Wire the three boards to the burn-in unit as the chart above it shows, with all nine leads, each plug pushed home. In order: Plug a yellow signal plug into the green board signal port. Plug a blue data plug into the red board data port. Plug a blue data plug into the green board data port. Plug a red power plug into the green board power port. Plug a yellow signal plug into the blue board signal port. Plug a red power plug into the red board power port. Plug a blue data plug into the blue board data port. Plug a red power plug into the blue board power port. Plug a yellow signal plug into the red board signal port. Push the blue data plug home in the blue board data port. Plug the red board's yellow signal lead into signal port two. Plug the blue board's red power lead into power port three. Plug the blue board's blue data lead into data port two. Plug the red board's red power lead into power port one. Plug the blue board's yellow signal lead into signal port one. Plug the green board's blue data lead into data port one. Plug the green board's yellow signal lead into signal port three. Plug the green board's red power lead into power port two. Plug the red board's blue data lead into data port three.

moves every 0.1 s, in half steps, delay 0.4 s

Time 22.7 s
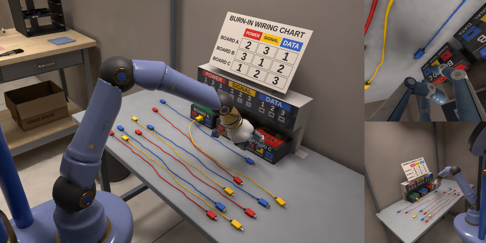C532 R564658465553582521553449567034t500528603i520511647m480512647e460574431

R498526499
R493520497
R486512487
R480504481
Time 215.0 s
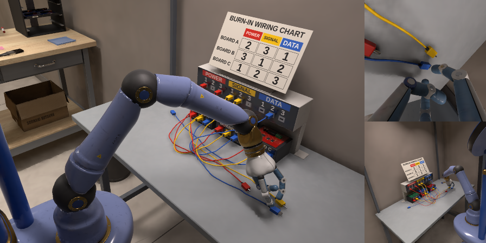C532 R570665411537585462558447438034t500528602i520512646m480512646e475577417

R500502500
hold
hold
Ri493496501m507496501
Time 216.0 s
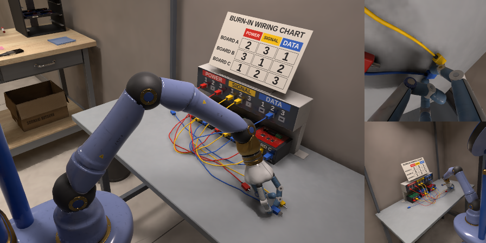C532 R570672411537585462558447438026t500528603i515508646m485509646e478580419

hold
Rt500500498
hold
hold
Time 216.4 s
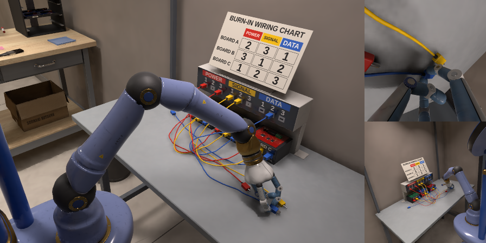C532 R570672412537585462558447438023t500528603i514504644m486504644e478580419

hold
R499492502
R497478503500498500500
R493452506500490500500
R489428506500482500500
R486412507498472499500
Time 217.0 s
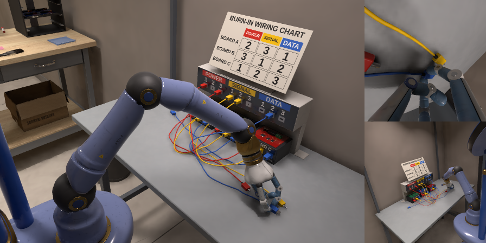C532 R570672412537585462558447438023t500528601i514504644m486504644e478580419

R485406509498466499500
R486406513498462499500
R486412518501462498500
R484424526501462498500
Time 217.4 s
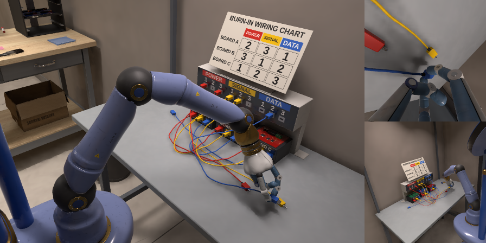C532 R569660413541585466564447444023t500528601i514504644m486504644e472575416

R483436539501462498500
R484448552498462499500
R484460563498462499500
R483474575501462498500
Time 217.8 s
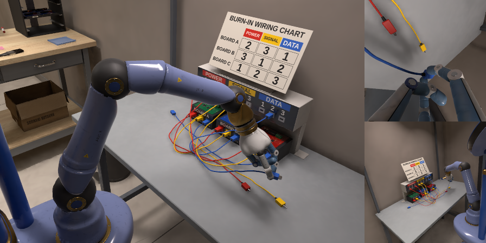C532 R565639418551584480577445467023t500528601i514504644m486504644e458567407

R482482583501462498500
R482488588500462500500
R483490591500462500500
R485490591501462498500
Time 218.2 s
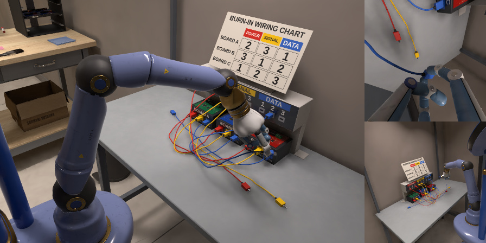C532 R562630432556583495582444490023t500528601i514504644m486504644e452565406

R485490591501462498500
R485492590501462498500
R491494587501460498500
R506502583501460498500
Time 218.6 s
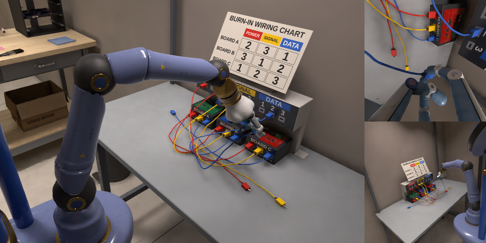C532 R558627451556582510581443514023t500528601i514504644m486504644e452565407

R520512574501462498500
R535520561501466498500
R539522545501472498500
R536522533503478499500
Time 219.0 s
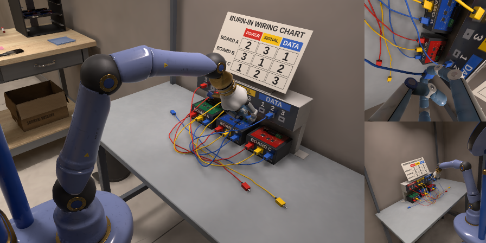C532 R556626468552582524574443534023t500528601i514504644m486504644e454566409

R528518521503484499500
R517510512501490498500
R509506508500494500500
R507502505
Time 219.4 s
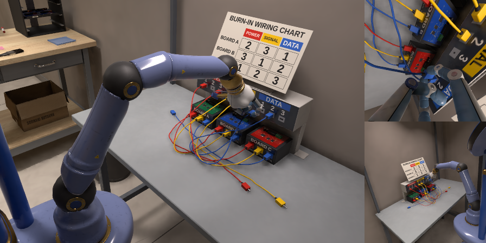C532 R563630481546582535564442550023t500528601i514504644m486504644e466571413

hold
R500500500501500498500
hold
hold
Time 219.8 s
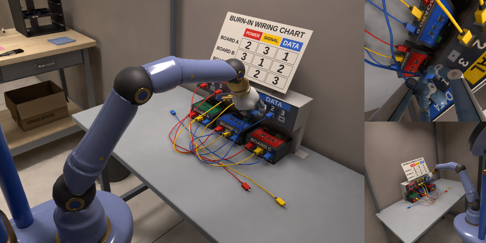C532 R566632484543582539561442555023t500528601i514504644m486504644e472574414

hold
R506498502500498504500
R510496507499498506500e525518502
R513496510499500506500e526518505
R512496512500500504500
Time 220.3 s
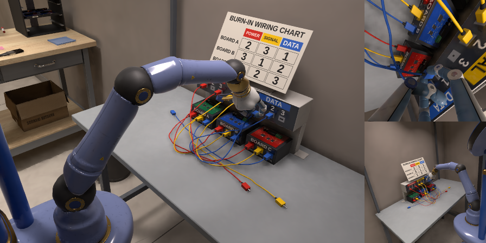C532 R566633484544581539560441554023t500528601i514504644m486504644e472574414

R511498509
R509500508
R509500508
R510500511
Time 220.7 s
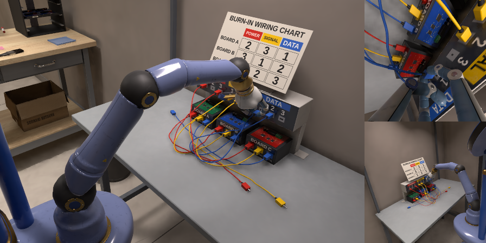C532 R568632485541583539562444555023t500528601i514504644m486504644e476577414

R509500508
R508502508
hold
hold
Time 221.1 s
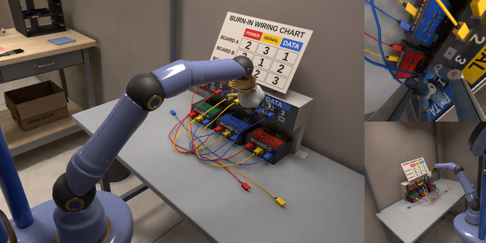C532 R570632487540583539562444555022t500528601i514503644m486503644e479580416

R505502504
hold
hold
R507502505
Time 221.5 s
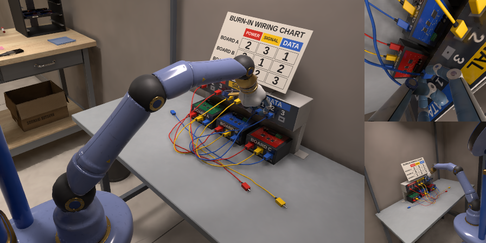C532 R571632488540583539562444555022t500528601i514501643m485501643e480581417

R509502508
R514504513
R517504516
R517506516
R514502513
hold
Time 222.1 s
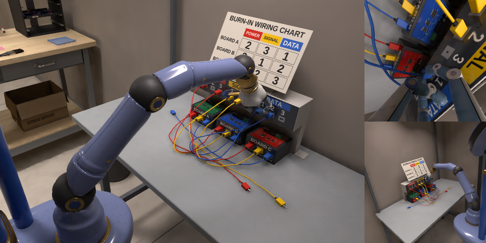C532 R571632489540583539562444555022t500528601i514499642m485500642e480581418

R509504508
hold
hold
R500504500
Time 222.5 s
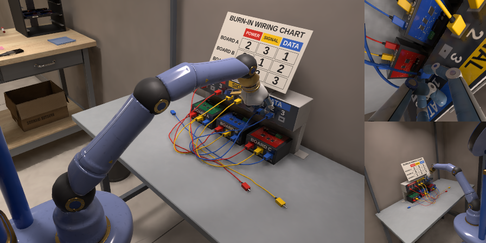C532 R573632490539583539562445555022t500528601i514496641m486497641e483584420

R494504493
R492502492
R492500492
hold
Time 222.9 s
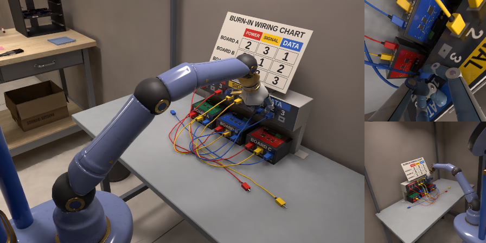C532 R573632490540583539562444555022t500528601i514497641m486497642e482583419

R497500497
hold
hold
Rt500499499i503503499m497503499
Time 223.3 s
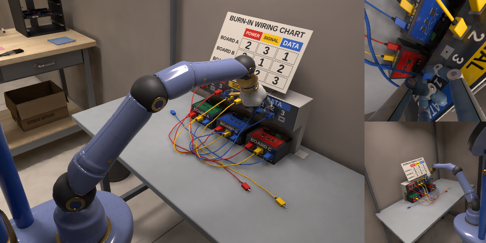C532 R572632489540583539562444555022t500528601i514503644m485503644e480581418

Ri507504499m493504499
hold
R500498500t500500501i507503499m492503499
Ri504504502m497503502
Rt500501502i501503503m500503503
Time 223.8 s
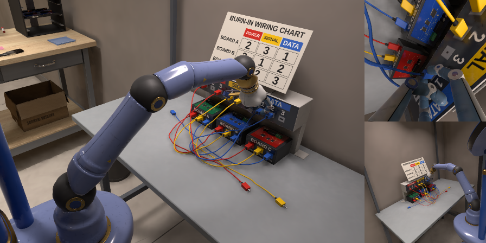C532 R571632489540583539562444555026t500528600i517506643m483506643e480581417

Rt500501502i499502503m506502502
Rm506501502
Ri498500501m502501502
Rm499500501
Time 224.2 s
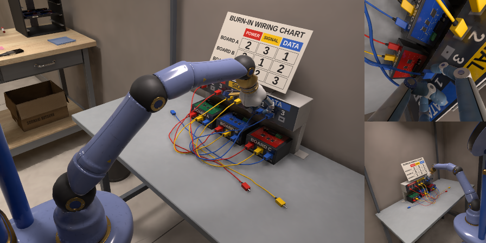C532 R571632489540583539562444555035t500528601i523510644m478509644e480581417

hold
Ri499501500
Rm499500500
R495492496
R490484489
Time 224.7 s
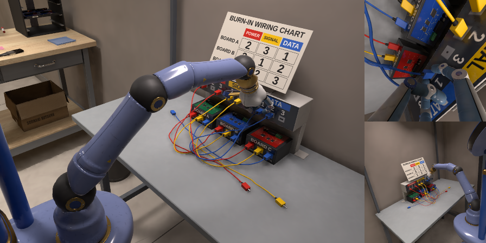C532 R571632489540583539562444555033t500529602i521511646m481511647e480581418

R476468479500506500500
R465458470499514502500
R457456464499524502500
R457464464499534502500
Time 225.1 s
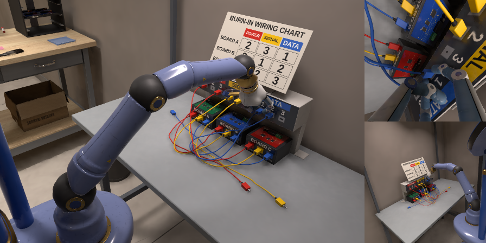C532 R570630488540583539562444555034t500529602i520512646m480511647e479580417

R465474461497538501500
R475484457497538501500
R491496450499538502500
R501506448499538502500
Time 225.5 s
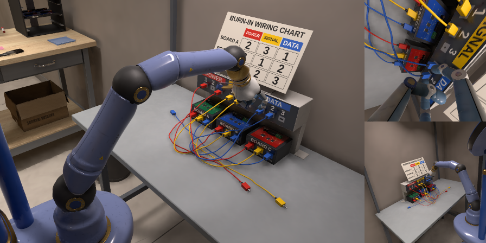C532 R564623481544583534569444546034t500529602i520512646m480511647e471574414

R510516446497536501500
R517520444497536501500
R521522441499538502500
R520522443499538502500
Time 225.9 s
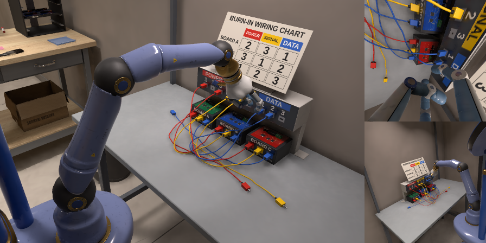C532 R560621470552584518581445522034t500529602i520512646m480511647e460568413

R519522441499538502500
R521522441498538499500
R520524443498538499500
R519526445499538502500
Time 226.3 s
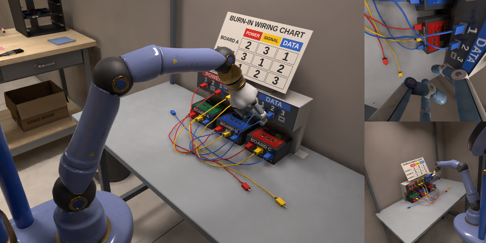C532 R563625459554584505584446503034t500528603i520512646m480511647e460568414

R521528446499538502500
R519532450498538499500
R518536453498536499500
R516542457499536502500
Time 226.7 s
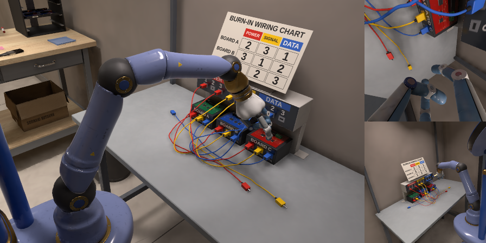C532 R567630446552585489582447479034t500529602i520512646m480511647e462570415

R517548461499538502500
R517552466498538499500
R514556467498538499500
R514558467500536500500
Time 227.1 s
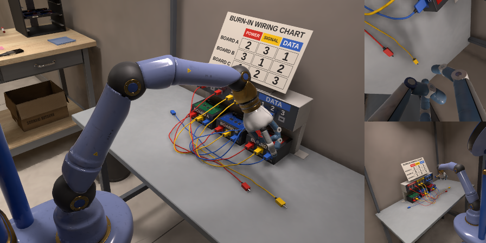C532 R571637435547585475574447458034t500529602i520512646m480511647e467573418

R513556469499534502500
R514550471499532502500
R511538479500524500500
R507526483498518499500e522520501
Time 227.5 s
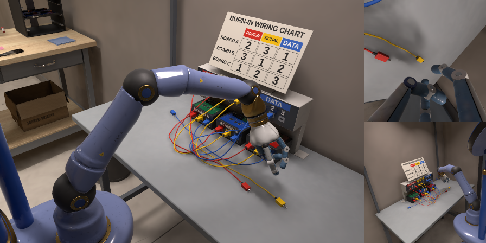C532 R575650426536585462557447437034t500529602i520512646m480511647e477581424

R503518488498512499500e516514498
R503512493500506500500
R502506496
R501502498500502500500
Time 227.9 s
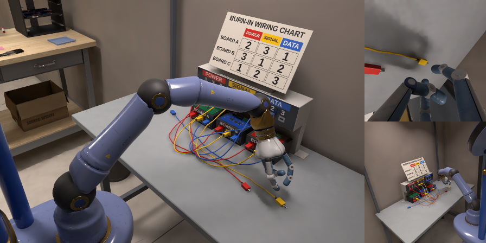C532 R577659421527585455544447428034t500529602i520512646m480511647e484588426

hold
hold
hold
R499514502
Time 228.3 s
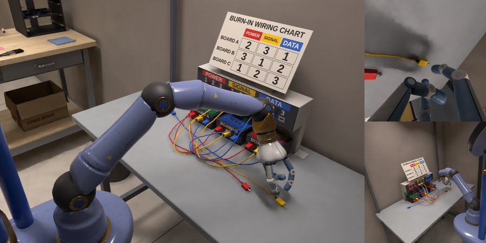C532 R577661420526585454542447426034t500529603i520512646m480511647e486589426

R500530504
R501542503
R501544503500502500500
R499534502
R499522502
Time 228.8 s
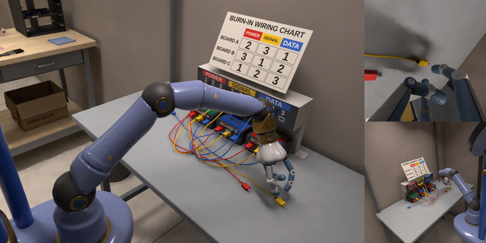C532 R577662420526585454542447426034t500529602i520512646m480511647e486590426

R500508500
R500502500
hold
hold
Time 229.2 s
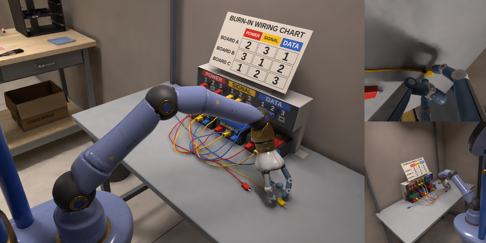C532 R578670420525585453541447426034t500528603i520512646m480511647e488592428

Ri493496501m507496501
Ri486492494m514492493
Ri486492493m514492493
Ri486492492m515493492
Ri484495492m516496492
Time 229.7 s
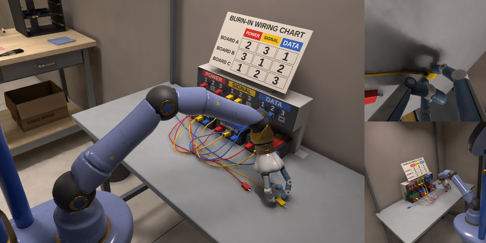C532 R578672420525585453541447426034t500529602i520512646m480511647e488593428

Ri483497492m517498492
Ri483498492m516499492
Rt500500499
hold
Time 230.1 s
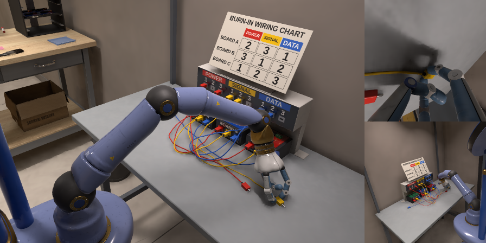C532 R578672420525585453541447426023t500529602i515504645m486504644e488593428

hold
R499492502
R493482501
R469474502502500501500
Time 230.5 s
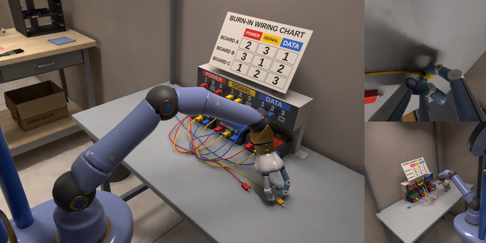C532 R578672420525585453541447426023t500529602i515504644m486504644e488593428

R440470498504500502500
R413476495504500502500
R397484491504500502500
R391490490504500502500
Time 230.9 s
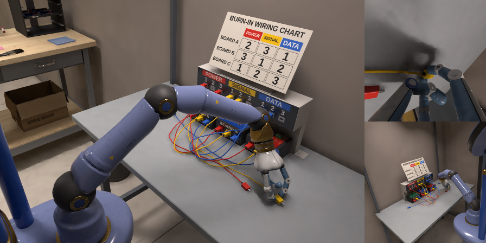C532 R575669421525585454541447426023t500528602i515504644m486504644e485590427

R389490489505500504500
R391490490505502504500
R389490489505502504500
R389490489505502504500
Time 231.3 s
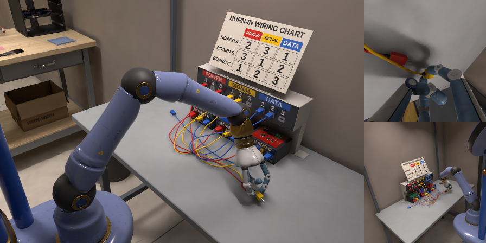C532 R554665419526586457542450425023t500529601i515504644m486503644e469575423

R391490490504500506500
R389488494504498506500
R390484503502494505500
R394476518503486503500
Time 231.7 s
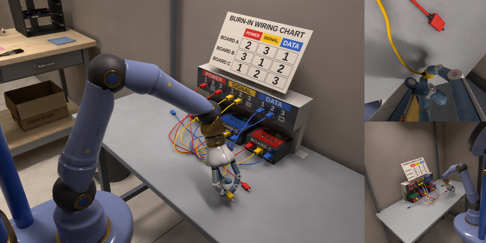C532 R534663417525588459543452423023t500529601i515504644m486503644e456568417

R403468534503476503500
R417462547501468503500
R432462556498466504500
R449462558498464504500
